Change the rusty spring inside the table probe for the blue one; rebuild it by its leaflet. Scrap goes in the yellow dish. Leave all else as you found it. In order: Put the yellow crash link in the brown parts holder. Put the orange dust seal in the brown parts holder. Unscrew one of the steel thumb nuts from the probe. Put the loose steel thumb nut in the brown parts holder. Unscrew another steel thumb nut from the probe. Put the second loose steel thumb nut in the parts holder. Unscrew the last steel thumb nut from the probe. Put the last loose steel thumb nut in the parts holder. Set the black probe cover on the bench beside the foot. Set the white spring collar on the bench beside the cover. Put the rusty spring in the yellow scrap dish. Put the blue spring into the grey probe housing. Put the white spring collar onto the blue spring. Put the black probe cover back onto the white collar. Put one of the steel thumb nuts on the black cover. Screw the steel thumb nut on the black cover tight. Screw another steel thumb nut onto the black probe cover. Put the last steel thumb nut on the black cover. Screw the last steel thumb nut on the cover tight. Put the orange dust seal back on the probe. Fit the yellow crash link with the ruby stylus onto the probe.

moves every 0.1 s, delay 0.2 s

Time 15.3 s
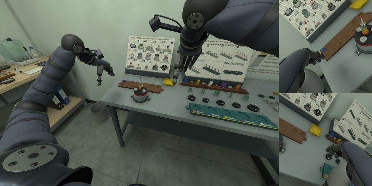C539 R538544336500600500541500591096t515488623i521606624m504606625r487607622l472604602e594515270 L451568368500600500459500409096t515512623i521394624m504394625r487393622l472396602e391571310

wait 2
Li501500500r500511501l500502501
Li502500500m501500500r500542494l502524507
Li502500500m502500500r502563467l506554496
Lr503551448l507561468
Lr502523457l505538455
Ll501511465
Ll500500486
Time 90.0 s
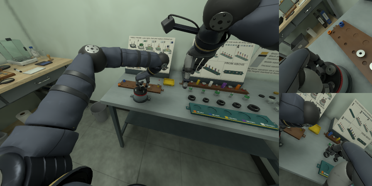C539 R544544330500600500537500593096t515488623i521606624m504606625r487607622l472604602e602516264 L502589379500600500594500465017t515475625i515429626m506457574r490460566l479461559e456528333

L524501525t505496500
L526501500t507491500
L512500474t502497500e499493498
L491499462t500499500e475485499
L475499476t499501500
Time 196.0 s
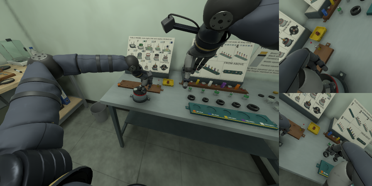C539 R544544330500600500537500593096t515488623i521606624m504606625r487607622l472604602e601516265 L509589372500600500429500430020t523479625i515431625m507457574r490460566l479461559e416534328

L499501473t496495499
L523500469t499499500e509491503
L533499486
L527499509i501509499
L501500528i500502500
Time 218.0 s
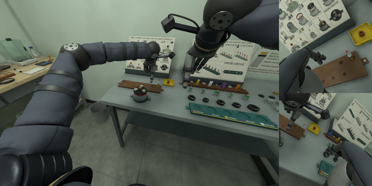C539 R544544330500600500537500593096t515488623i521606624m504606625r487607622l472604602e601516264 L519577392500600500495500400096t515512623i523398625m506399626r490459566l478461560e444527333

L509501507500503500500t500496501i501502500m500504500
L520502516500505500500t500488502i501510500m500512500
L530504524500508500500t500487502
L536505529500510499500t500487500m500511499
L532510526500510499500t500491500i500507499m500511500
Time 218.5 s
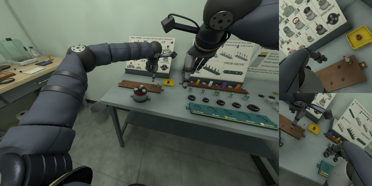C539 R544544330500600500537500593096t515488623i521606624m504606625r487607622l472604602e602516264 L525577396500600500489500401086t515505625i524406627m506402626r490459566l478461560e448528334

L525515520501509500500t500491500i500511500m500512500e532515500
L514516512501506500500t500489500i500511500m500512500
L505514504501503499500t500490500i500512500m500512500
L500509501t500491500i500512500m500512500
Lt500491500i500512500m500512500
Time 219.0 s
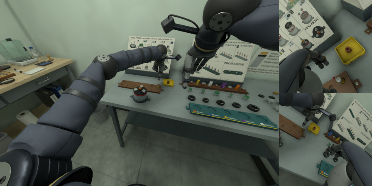C539 R544544330500600500537500593096t515488623i521606624m504606625r487607622l472604602e601516264 L537584407500600499475499403054t515488625i524419626m506419625r490459566l478461560e466537335

L499500500500500500500t500490500i500506500m500505500
L500500499t500498500
Lt500496499i500504499m500504499r500500499l501500499
Lt500497500i500502500m500502500r500501500l501500500
L500505500t500495499i500502500m500501500l500500499
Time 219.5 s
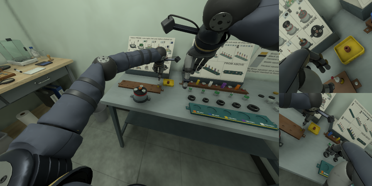C539 R544544330500600500537500593096t515488623i521606624m504606625r487607622l472604602e601516264 L537586407500600500474500403031t515477625i524432626m506431625r490459566l478461560e466538335

L500516500t500499500i500498500l500500501
L500526500
L500530500
L500528500
L499524500e500508501
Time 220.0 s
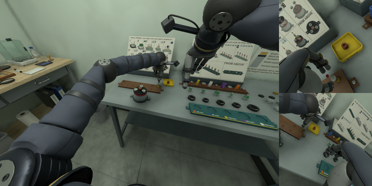C539 R544544330500600500537500593096t515488623i521606624m504606625r487607622l472604602e601516264 L537594407500600500474500403026t515474624i524432625m506432625r490460566l479461560e465541336

L499518499l500500499
L501512499
L500508500
Lr500499500
hold
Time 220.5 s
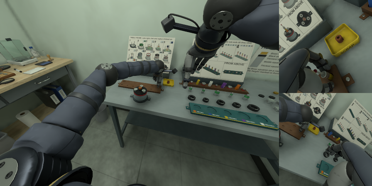C539 R544544330500600500537500593096t515488623i521606624m504606625r487607622l472604602e601516264 L537604407500600500474500403027t515474624i524432625m506432625r490460566l479461559e465545336

hold
Lt500495500i500504500m500505500
hold
Lt500495500i500504500m500505500
Lt500496500i500504500m500505500
Lt500496500i500504500m500505500
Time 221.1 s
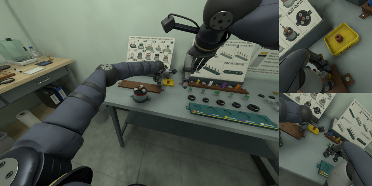C539 R544544330500600500537500593096t515488623i521606624m504606625r487607622l472604602e601516264 L537604407500600500474500403019t515470624i524435625m506437625r490460566l479461559e465546336

Lt500496500i500504500m500505500
Lt500496500i500505500m500505500
Lt500495500i500505500m500503500
Lt500500499i500505500m500500499
Lt500497499i499501500m500502499
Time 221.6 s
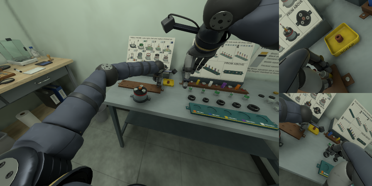C539 R544544330500600500537500593096t515488623i521606624m504606625r487607622l472604602e601516264 L537604407500600500474500403009t515466625i524441625m506442626r490460566l479461559e465546336

Lt501490496i499503498m500506497r500500499l500500499
Lt502483494i498506497m500509496r500500497l501500497
L500495500m500508497
L500485500r500500497l501499497
L499473499t501486496i499507498r500500497l501499497
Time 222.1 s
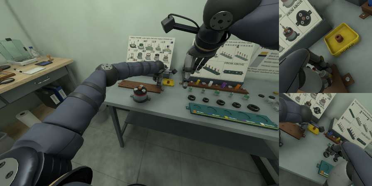C539 R544544330500600500537500593096t515488623i521606624m504606625r487607622l472604602e601516264 L537604407500600500474500403005t516463624i524443625m506444625r490460564l479461557e465546336

L497462497m499508496
L490458491r500500497l500500498
L481461483e471473498
L471470476t501484494i498508497m500509496r500500497l500500498e459474497
L465479471t501482493i498509496l500499498e452479495
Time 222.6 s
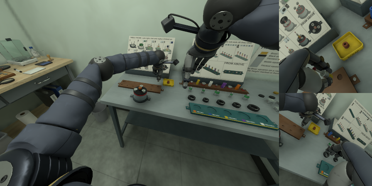C539 R544544330500600500537500593096t515488623i521606624m504606625r487607622l472604602e601516264 L534587404500600500474500403005t516463624i524443625m506444625r491460560l479460554e461539336

L462485469t501480492i498510496m499510495r499499498
L461488468m499511494
L462488468t502480492l500499499
L463488468r500499499
L465492470e461496486
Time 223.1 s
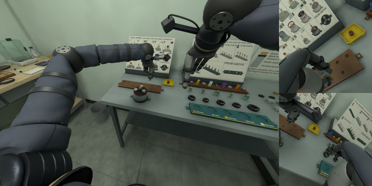C539 R544544330500600500537500593096t515488623i521606624m504606625r487607622l472604602e602516264 L515577388501600501474501403004t515463624i525444625m506444625r490459557l479459552e437529332

L470498475
L480505483r500498499
L491511492
L498512498
hold
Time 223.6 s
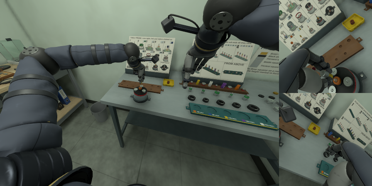C539 R544544330500600500537500593096t515488623i521606624m504606625r487607622l472604602e602516265 L501576376501600501474501403004t516463624i525444625m506444625r490457556l478459551e417528326

hold
hold
hold
hold
L500503500503500500500
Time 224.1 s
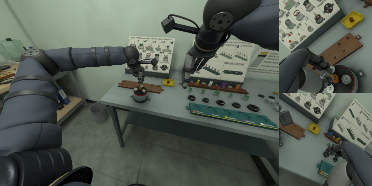C539 R544544330500600500537500593096t515488623i521606624m504606625r487607622l472604602e602516264 L501578375500600500474500403004t516463624i525444625m506444625r490457556l478459551e417530326

L499506499505500500500
L499506498504500500500
L500505499
L500505499
L500505500
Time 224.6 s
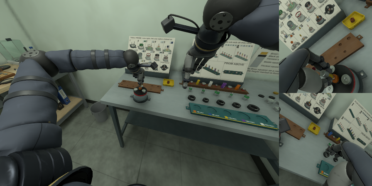C539 R544544330500600500537500593096t515488623i521606624m504606625r487607622l472604602e602516264 L500580375500600505474505404004t516463624i525444625m506444625r490457556l478459551e416531326

L500503500
L500501500
hold
hold
L500502500
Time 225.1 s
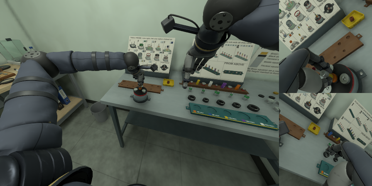C539 R544544330500600500537500593096t515488623i521606624m504606625r487607622l472604602e601516264 L500582375500600505474505404004t516463624i525444625m506444625r490457556l478459551e416531326

L500505500
L500507500
L500509500
L500511500
L499513500
L499513500
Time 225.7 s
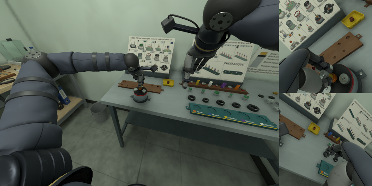C539 R544544330500600500537500593096t515488623i521606624m504606625r487607622l472604602e602516265 L501583376501600506474506404004t516462624i525444625m506444625r490457556l478459551e416532327

hold
hold
L499508501
L499505501
L500502501e501496499
L500499500
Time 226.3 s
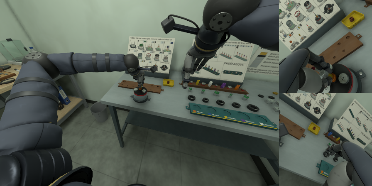C539 R544544330500600500537500593096t515488623i521606624m504606625r487607622l472604602e602516265 L501583376501600506474506404003t516462624i525444625m506444625r490457556l478459551e415533327

L500496500
L500494500
L500495500
hold
hold
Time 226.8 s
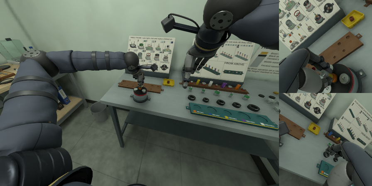C539 R544544330500600500537500593096t515488623i521606624m504606625r487607622l472604602e601516264 L500582375500600505474505404004t516462624i525443625m506444625r490457556l478459551e416531326

L500498500t501485494i498507497m499509496
L500500500t500495498i499502499m500503499
Lt500501500i500499500m500499500
Lt500502500i500498500m500498500
L500500499t500503500i500497500m500497500
Lt500504500i500496500m500496500
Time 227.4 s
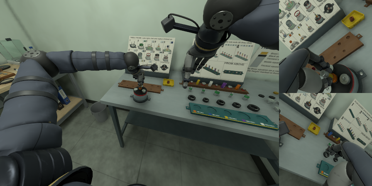C539 R544544330500600500537500593096t515488623i521606624m504606625r487607622l472604602e601516264 L500582375500600505474505404006t516464624i525442625m506443626r490457556l478459551e416531326

Lt500512500i500489500m500488499r500502504l500500503
L500498500t500519500i499481500m500481499l500501503
L500488500t499524500i499476500m500476500r500502507l501502506
L500476500t499524500i499477500m500477500r500501504l500501503
L500466499m500485500r500500504
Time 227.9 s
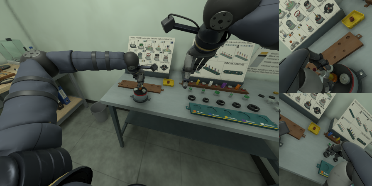C539 R544544330500600500537500593096t515488623i521606624m504606625r487607622l472604602e601516264 L500582375500600505474505404031t516476624i525430625m506430625r490458559l478459553e416531326

L500462498t500508500r500500502l500500502e502484495
L500460497r500500502e502483494
L498461493r500500502e499485493
L495466482499500500500l500500502e496488492
L492472472497500500500r500501501e492489490
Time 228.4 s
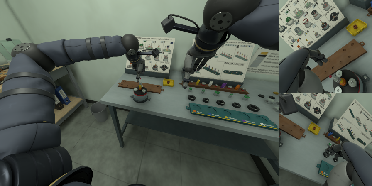C539 R544544330500600500537500593096t515488623i521606624m504606625r487607622l472604602e601516264 L500564375500600505474505404077t515500624i524407625m506407625r490459564l478460558e416524324

L490479467497500501500
L491483468497500501500
L494489476l501501500
L496493485498500500500
L498497493
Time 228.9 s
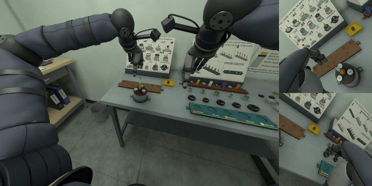C539 R544544330500600500537500593096t515488623i521606624m504606625r487607622l472604602e602516264 L497550361500600502474502403078t515500624i524407625m506407625r490460566l478460559e412519319

hold
hold
hold
hold
hold
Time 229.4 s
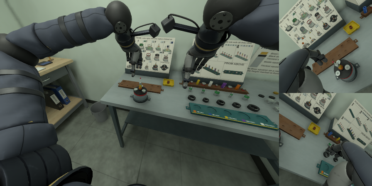C539 R544544330500600500537500593096t515488623i521606624m504606625r487607622l472604602e601516264 L495548357500600500474500403078t515500624i524407625m506407625r490460566l479461559e411519318

hold
hold
hold
hold
hold
